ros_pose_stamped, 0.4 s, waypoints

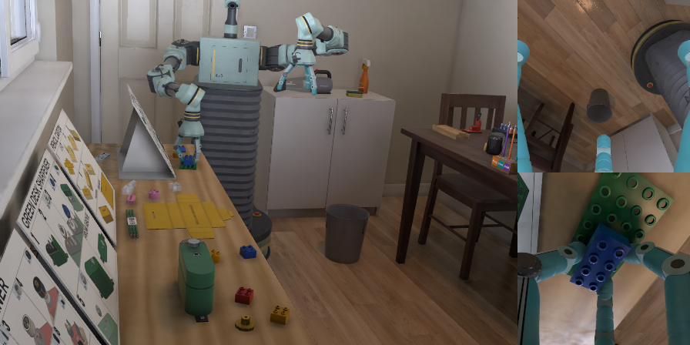R 641 -140 28, 2 0 -100, -1 100 0, 38, tips 0 -27 147, 22 14 146, -23 15 147. L 527 271 305, 0 0 -100, 0 -100 0, 142, tips 0 82 147, 71 -41 147, -71 -41 147. Base. Camera 2658 -70 598, -95 9 -29, 7 99 7
right_pose: {position: {x: 0.6407, y: -0.1397, z: 0.0275}, orientation: {x: -0.003, y: 1.000, z: -0.001, w: 0.010}}
right_gripper: {position: 0.0375}
right_thumb: {thumb_x: 0.0000, thumb_y: -0.0274, thumb_z: 0.1471}
right_index: {index_x: 0.0217, index_y: 0.0140, index_z: 0.1464}
right_middle: {middle_x: -0.0226, middle_y: 0.0148, middle_z: 0.1473}
left_pose: {position: {x: 0.5272, y: 0.2710, z: 0.3046}, orientation: {x: 1.000, y: 0.000, z: -0.001, w: 0.000}}
left_gripper: {position: 0.1421}
left_thumb: {thumb_x: 0.0000, thumb_y: 0.0820, thumb_z: 0.1466}
left_index: {index_x: 0.0711, index_y: -0.0411, index_z: 0.1465}
left_middle: {middle_x: -0.0711, middle_y: -0.0411, middle_z: 0.1465}
base: {forward: 0.0000, left: 0.0000, turn_left: 0.000}

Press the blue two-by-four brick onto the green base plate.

right_pose: {position: {x: 0.6404, y: -0.1396, z: 0.0230}, orientation: {x: -0.002, y: 1.000, z: -0.004, w: 0.012}}
right_gripper: {position: 0.0237}
right_thumb: {thumb_x: 0.0000, thumb_y: -0.0196, thumb_z: 0.1437}
right_index: {index_x: 0.0209, index_y: 0.0090, index_z: 0.1451}
right_middle: {middle_x: -0.0207, middle_y: 0.0090, middle_z: 0.1454}
left_pose: {position: {x: 0.5272, y: 0.2699, z: 0.3048}, orientation: {x: 1.000, y: 0.000, z: 0.000, w: 0.000}}
base: {forward: 0.0000, left: -0.0006, turn_left: 0.001}
